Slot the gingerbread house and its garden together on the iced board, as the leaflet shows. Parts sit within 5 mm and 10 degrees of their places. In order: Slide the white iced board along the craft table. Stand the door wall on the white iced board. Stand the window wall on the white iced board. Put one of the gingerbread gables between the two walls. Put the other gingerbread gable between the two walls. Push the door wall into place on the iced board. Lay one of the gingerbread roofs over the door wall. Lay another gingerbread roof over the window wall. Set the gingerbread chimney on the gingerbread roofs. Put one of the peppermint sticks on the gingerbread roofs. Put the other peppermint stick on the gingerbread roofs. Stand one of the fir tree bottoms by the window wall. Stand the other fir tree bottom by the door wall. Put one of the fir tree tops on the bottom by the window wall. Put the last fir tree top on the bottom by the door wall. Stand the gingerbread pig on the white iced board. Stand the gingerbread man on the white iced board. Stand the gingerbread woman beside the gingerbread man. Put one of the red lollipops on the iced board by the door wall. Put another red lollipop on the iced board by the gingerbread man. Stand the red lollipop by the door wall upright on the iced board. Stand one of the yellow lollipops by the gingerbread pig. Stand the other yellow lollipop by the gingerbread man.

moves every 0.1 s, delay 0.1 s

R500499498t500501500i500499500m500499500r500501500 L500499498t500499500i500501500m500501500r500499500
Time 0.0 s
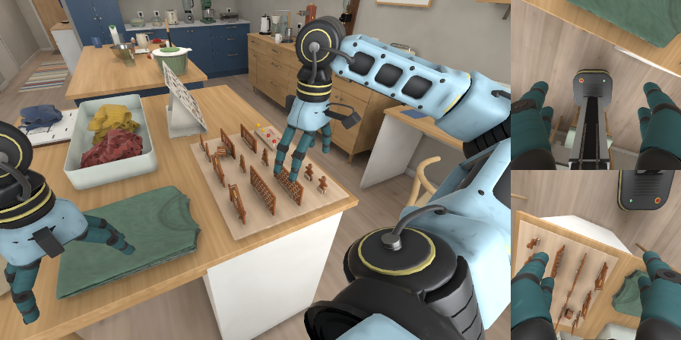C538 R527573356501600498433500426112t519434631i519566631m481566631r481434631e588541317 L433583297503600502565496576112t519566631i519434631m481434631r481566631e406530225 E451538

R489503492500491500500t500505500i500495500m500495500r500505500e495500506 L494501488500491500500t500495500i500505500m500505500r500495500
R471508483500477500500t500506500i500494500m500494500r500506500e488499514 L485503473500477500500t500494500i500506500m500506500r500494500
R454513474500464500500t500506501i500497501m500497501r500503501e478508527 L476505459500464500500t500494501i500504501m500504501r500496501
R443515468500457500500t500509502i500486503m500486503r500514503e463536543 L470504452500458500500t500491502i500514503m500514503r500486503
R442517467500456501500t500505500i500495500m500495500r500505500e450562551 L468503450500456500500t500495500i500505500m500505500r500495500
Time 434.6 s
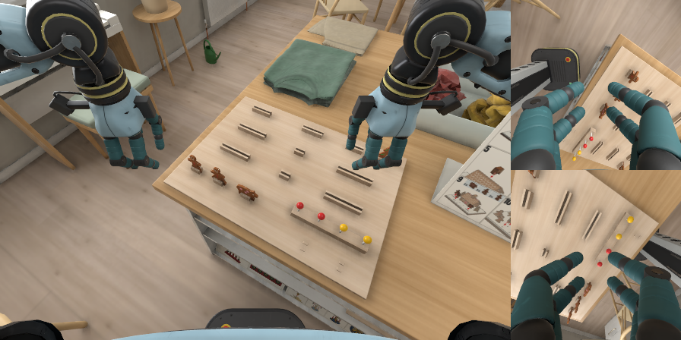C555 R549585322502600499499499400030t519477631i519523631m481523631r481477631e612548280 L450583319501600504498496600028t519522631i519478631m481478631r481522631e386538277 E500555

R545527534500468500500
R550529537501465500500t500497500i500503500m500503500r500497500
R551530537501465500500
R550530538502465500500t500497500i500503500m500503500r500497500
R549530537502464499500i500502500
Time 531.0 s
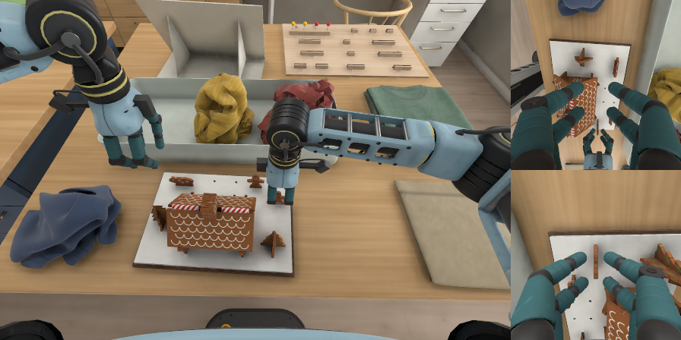C555 R514622324503600500492500400025t519479631i519520631m481519631r481480631e586567297 L450583319502600503499497600029t519523631i519478630m481477631r481523631e386537277 E500555

R528451496499498500500i500501500
R538456496e530478487
R545459496499497500500e534479482
R547461496e536481478
R548461496499497501500e535482475
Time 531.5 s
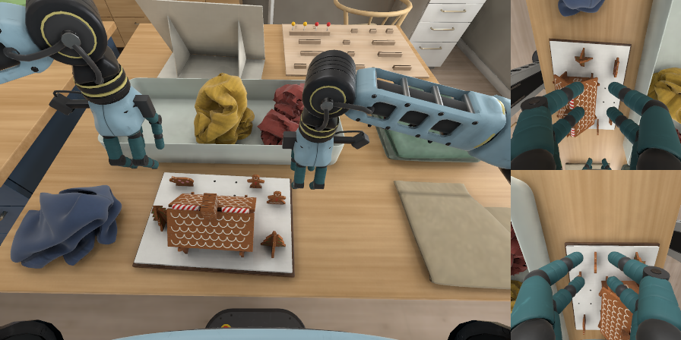C555 R527603323503600500495500400029t519477631i519522631m481523631r481477631e596558294 L450583319502600503499497600029t519523631i519478630m481477631r481523631e386537277 E500555

R549461496
R549461496499497500500
R546463496
R533474496500498500500
hold
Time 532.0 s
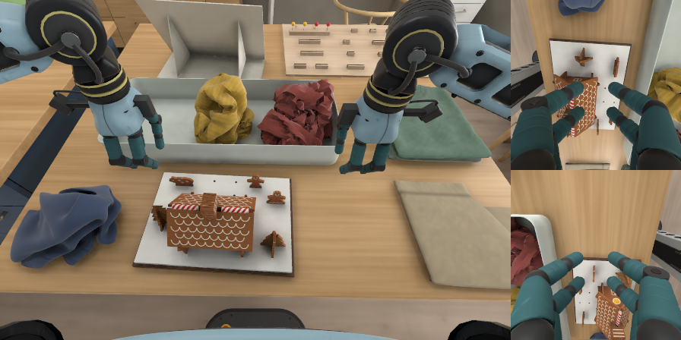C555 R547587322502600500498500400029t519477631i519522631m481523631r481477631e610551282 L450583319502600503499497600029t519523631i519478630m481477631r481523631e386537277 E500555

R506495498
hold
hold
hold
B500499500
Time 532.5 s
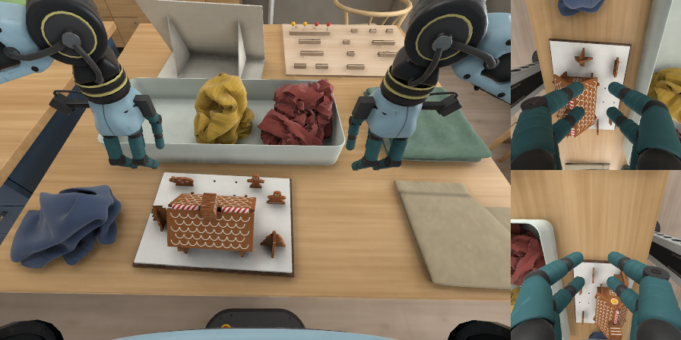C555 R549585321502600500499500400029t519477631i519522631m481523631r481477631e613550279 L450583319502600503499497600029t519523631i519478630m481477631r481523631e386537277 E500555

B501494500
B502488500
B503482500
B504475500
B506469500
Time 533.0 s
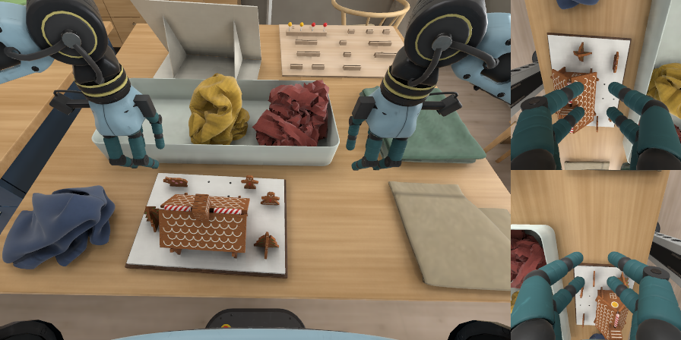C555 R550584321502600500499500400029t519477631i519522631m481523631r481477631e612550279 L451583320502600503499497600029t519523631i519478630m481477631r481523631e386537277 E500555

B507463499
B507458499
B508453500
B509449500
B510444499
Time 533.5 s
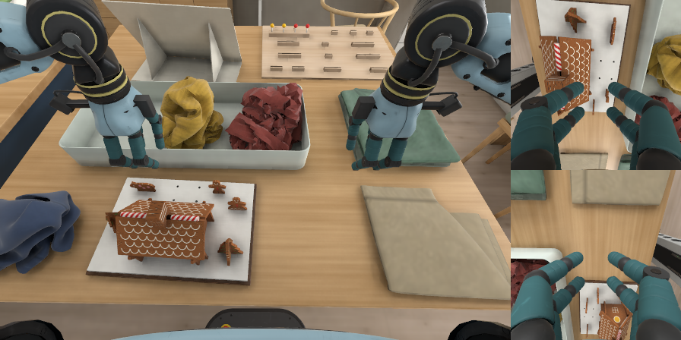C555 R550584321502600500499500400029t519477631i519522631m481523631r481477631e610550279 L450583319502600503499497600029t519523631i519478630m481477631r481523631e384537277 E500555

B510440499
B511437499
B512435499
B512432500
B512431500
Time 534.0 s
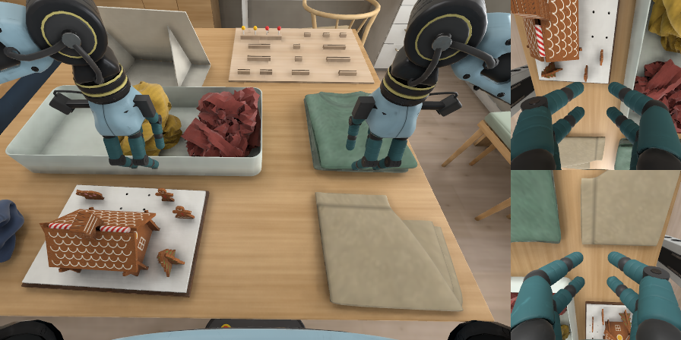C555 R549585321502600500499500400029t519477631i519522631m481523631r481477631e609550279 L450583319502600503499497600029t519523631i519478630m481477631r481523631e383537276 E500555

B512430499
B512429499
B513429499
B513430499
B512431499
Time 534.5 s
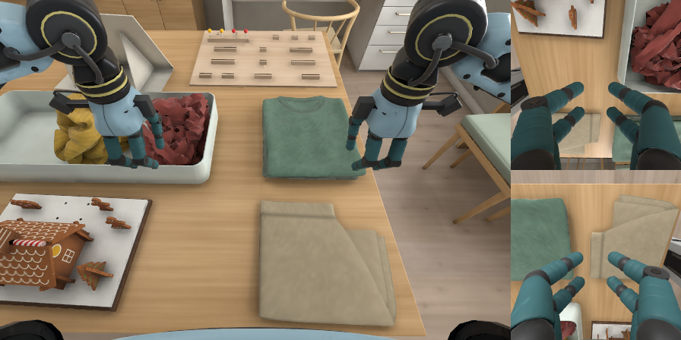C555 R549585321502600500499500400029t519477631i519522631m481523631r481477631e609550279 L450583319501600503499497600029t519523631i519478630m481477631r481523631e382537276 E500555

B511433500
B511436500
B511439499
B510442499
B509447500
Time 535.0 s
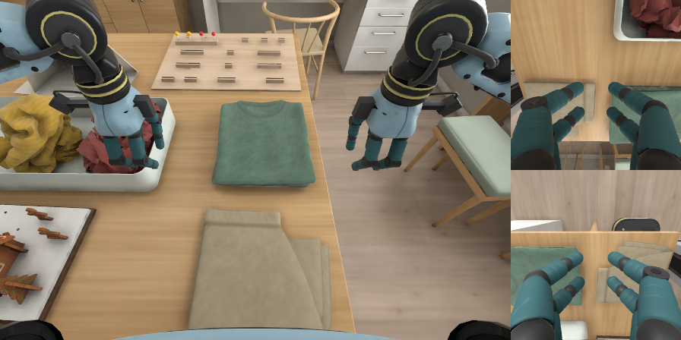C555 R549585321502600500499500400029t519477631i519522631m481523631r481477631e609550279 L450583319501600503499497600029t519523631i519478630m481477631r481523631e383537276 E500555

B509451500
B508456499
B507461499
B506467500
B505472500
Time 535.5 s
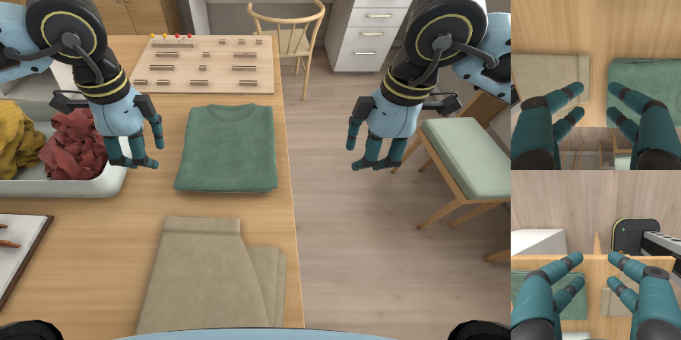C555 R549585321502600500499500400029t519477631i519522631m481523631r481477631e610550279 L450583319501600503499497600029t519523631i519478630m481477631r481523631e384537276 E500555

B503479500
B502485500
B502491500
B501496501
B501494507
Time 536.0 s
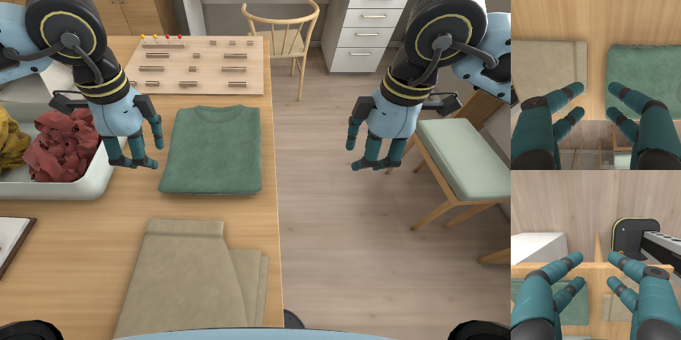C555 R549585321502600500499500400029t519477631i519522631m481523631r481477631e612550280 L450583319501600503499497600029t519523631i519478630m481477631r481523631e385537277 E500555

B502487516
B505478527
B506471536
B508463545
B510456552
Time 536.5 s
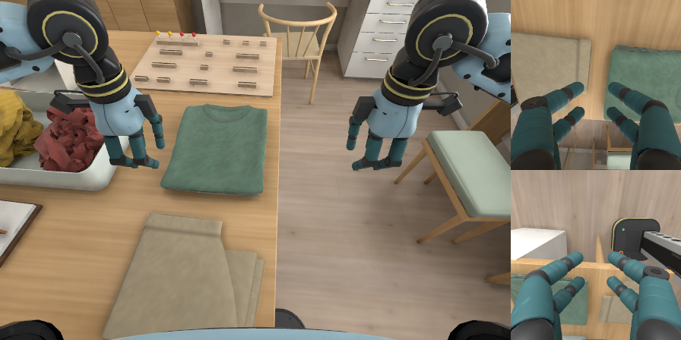C555 R550585321502600500499500400029t519477631i519522631m481523631r481477631e612550277 L451583320502600503499497600029t519523631i519478630m481477631r481523631e386537279 E500555

B512451560
B513446567
B514441572
B515438576
B517435580
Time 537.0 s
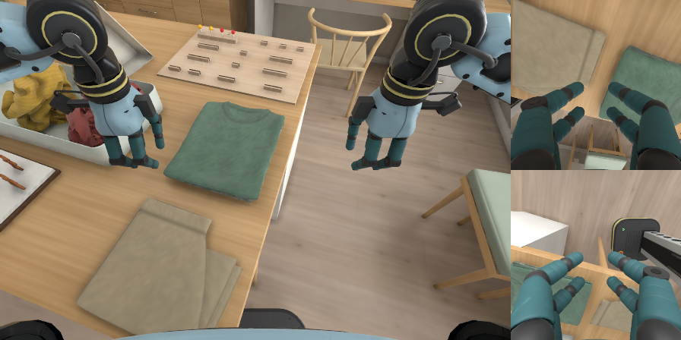C555 R549585321502600500499500400029t519477631i519522631m481523631r481477631e611550276 L450583320502600503499497600029t519523631i519478630m481477631r481523631e385537280 E500555

B517433582
B517433582
B517434582
B517435580
B516437577
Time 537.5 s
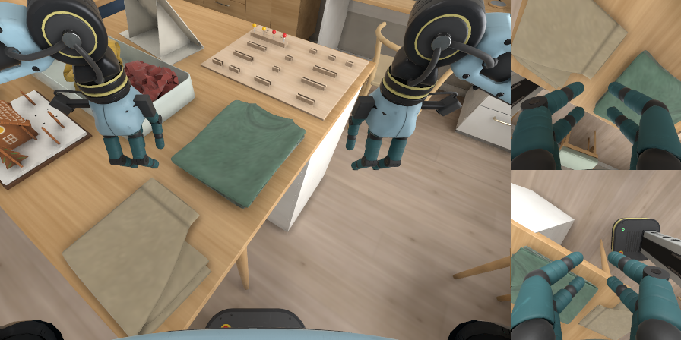C555 R549585322502600500499500400029t519477631i519522631m481523631r481477631e610550276 L450583320501600503499497600029t519523631i519478630m481477631r481523631e384537280 E500555

B515440573
B514444569
R499499499 B512449562
B510455555
B508462547
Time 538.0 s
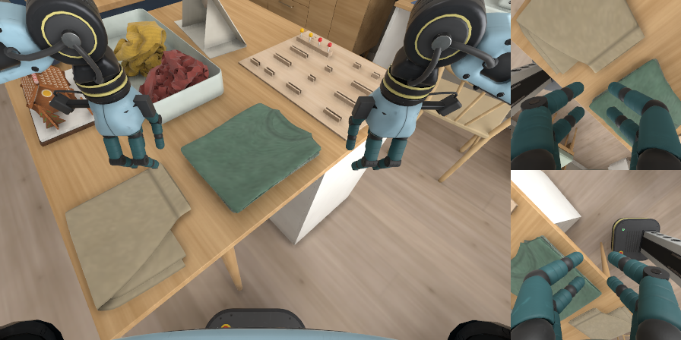C555 R549585321502600500499500400029t519477631i519522631m481523631r481477631e610550277 L450583319501600503499497600029t519523631i519478630m481477631r481523631e384537279 E500555

B507469538
B505476529
B503484519
B502492509
B502496502
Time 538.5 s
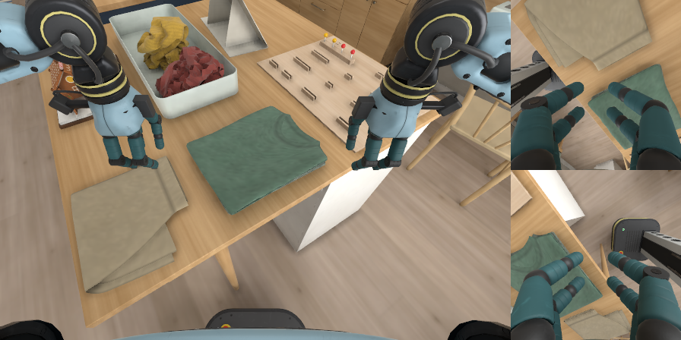C555 R549585321502600500499500400029t519477631i519522631m481523631r481477631e611550279 L450583319501600503499497600029t519523631i519478630m481477631r481523631e385537277 E500555

B503494500
B505488500
B509480501
B512474501
B515468501
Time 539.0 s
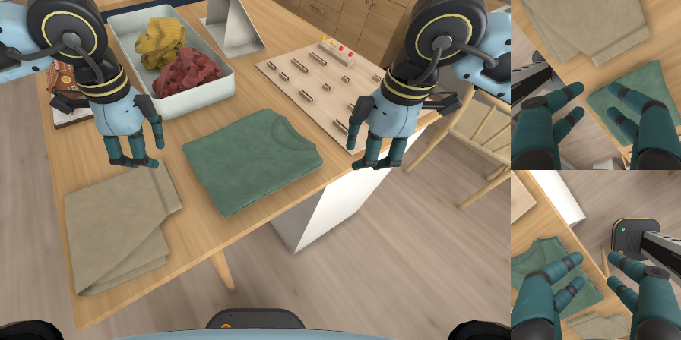C555 R550584322502600500499500400029t519477631i519522631m481523631r481477631e612550279 L451583320502600503499497600029t519523631i519478630m481477631r481523631e386537277 E500555

B518462501
B520457501
B522453501
B524449502
B526444502
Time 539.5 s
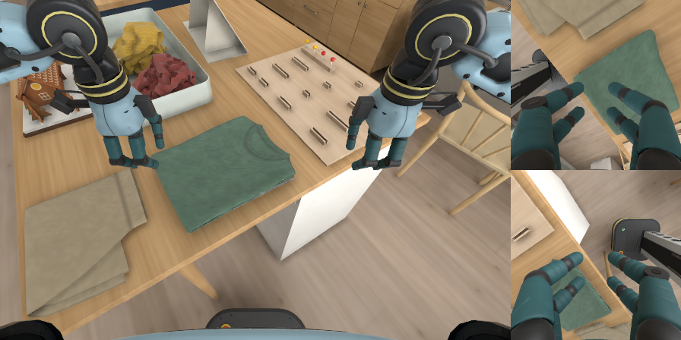C555 R550584321502600500499500400029t519477631i519522631m481523631r481477631e610550278 L450583320502600503499497600029t519523631i519478630m481477631r481523631e384537276 E500555

B527441502
B529438502
B530436502
B530434502
B531433502
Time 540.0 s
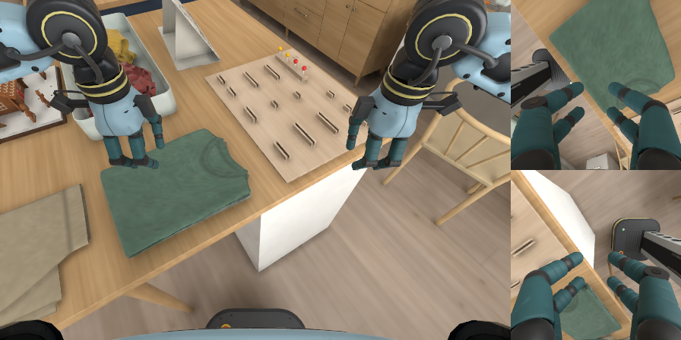C555 R549585321502600500499500400029t519477631i519522631m481523631r481477631e609550278 L450583319502600503499497600029t519523631i519478630m481477631r481523631e383537276 E500555

B531433502
B531433502
B531434501
B530435501
B529437502
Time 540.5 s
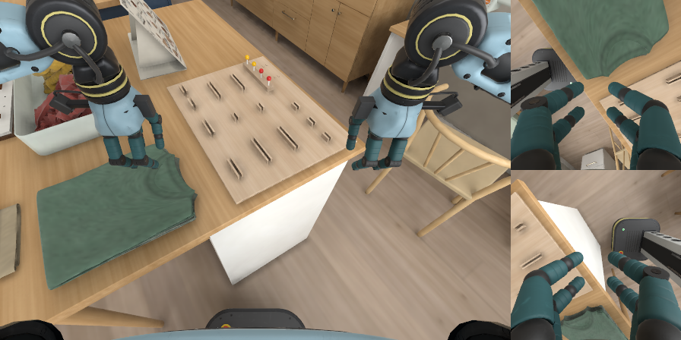C555 R549585321502600500499500400029t519477631i519522631m481523631r481477631e609550278 L450583319501600503499497600029t519523631i519478630m481477631r481523631e383537275 E500555

B528440502
B527444502
B525448502
B522451501
B520456501
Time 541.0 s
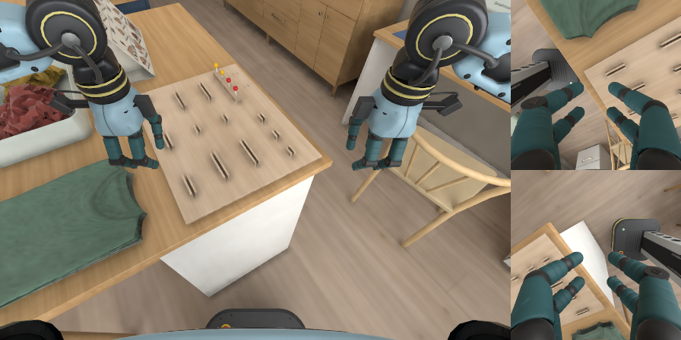C555 R549585321502600500499500400029t519477631i519522631m481523631r481477631e609550278 L450583319501600503499497600029t519523631i519478630m481477631r481523631e383537275 E500555

B518461501
B516467501
B513473501
B510479501
B507485501
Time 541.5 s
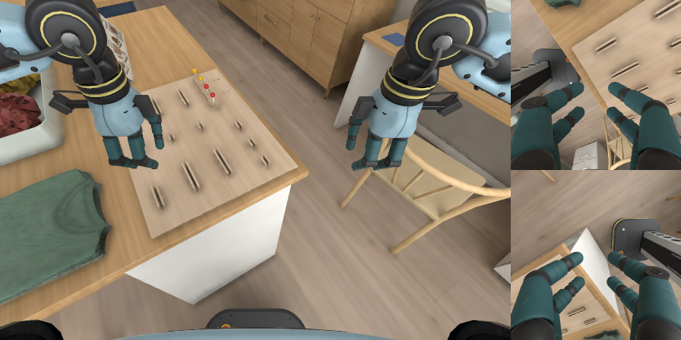C555 R549585321502600500499500400029t519477631i519522631m481523631r481477631e610550278 L450583319501600503499497600029t519523631i519478630m481477631r481523631e384537276 E500555

B504491500
hold
hold
hold
hold
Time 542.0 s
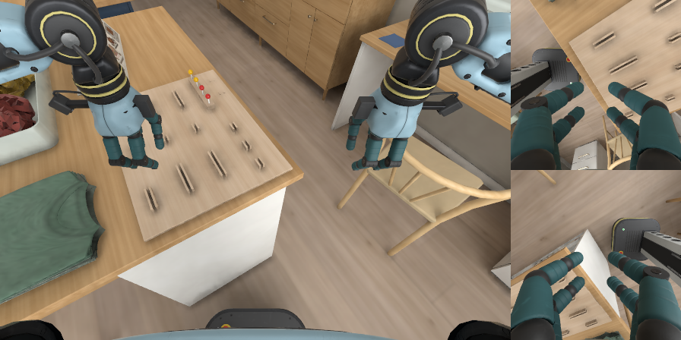C555 R549584321502600500499500400029t519477631i519522631m481523631r481477631e612550279 L450583319501600503499497600029t519523631i519478630m481477631r481523631e386537277 E500555

hold
hold
hold
hold
hold
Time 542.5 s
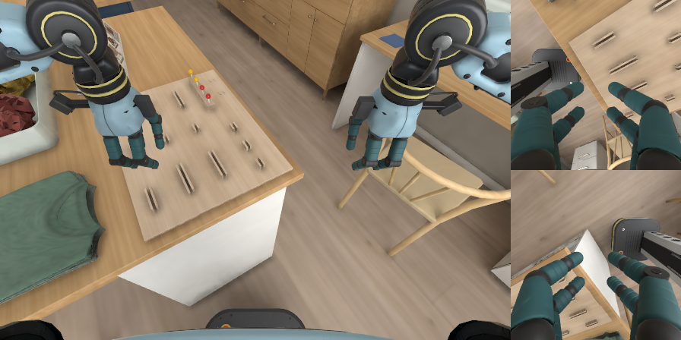C555 R549585321502600500499500400029t519477631i519522631m481523631r481477631e612550279 L450583319501600503499497600029t519523631i519478630m481477631r481523631e386537277 E500555

B501499500
B504495501
B508489503
B513483504
B518476505
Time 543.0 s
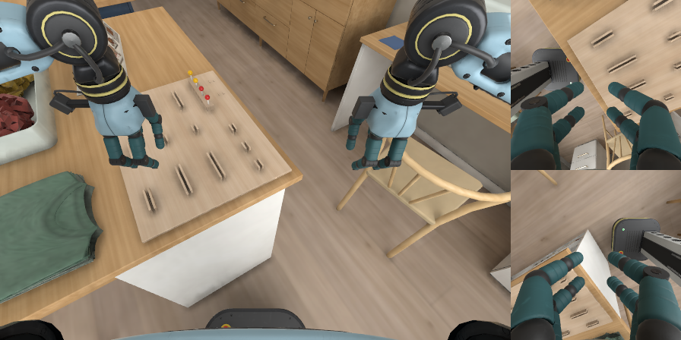C555 R550584322502600500499500400029t519477631i519522631m481523631r481477631e613550279 L450583320502600503499497600029t519523631i519478630m481477631r481523631e387537277 E500555

B523470506
B527465508
B531460509
B535456510
B538452511
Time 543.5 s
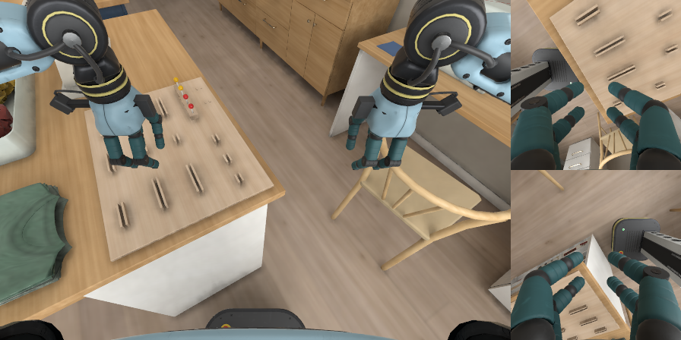C555 R550584322502600500499500400029t519477631i519522631m481523631r481477631e611550278 L450583320502600503499497600029t519523631i519478630m481477631r481523631e385537276 E500555

B540448512
B542446512
B544444512
B545443513
B545443513
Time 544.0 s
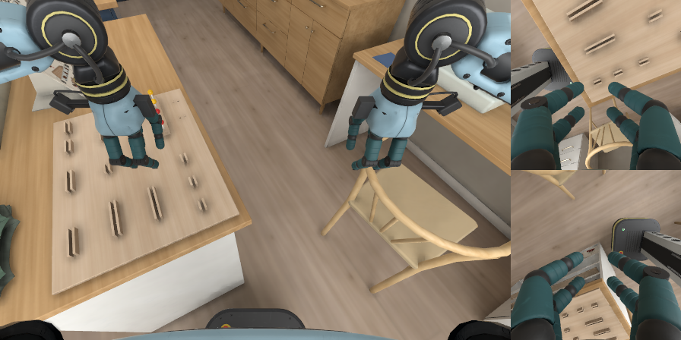C555 R549584321502600500499500400029t519477631i519522631m481523631r481477631e610550277 L450583320502600503499497600029t519523631i519478630m481477631r481523631e383537275 E500555

B544443513
B543444512
B542446512
B540449512
B537452511
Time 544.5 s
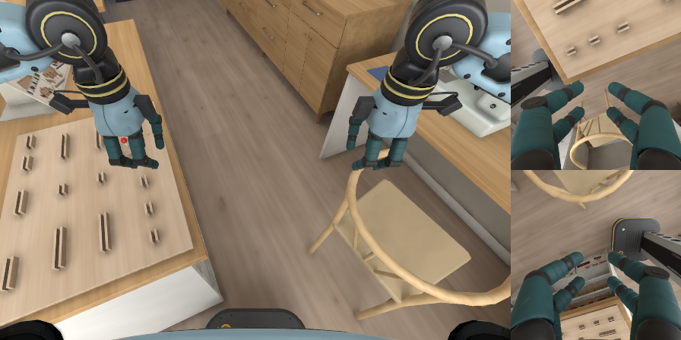C555 R549585321502600500499500400029t519477631i519522631m481523631r481477631e610550277 L450583319501600503499497600029t519523631i519478630m481477631r481523631e383537275 E500555

B534456510
B531461509
B527466508
B522472506
B517477505
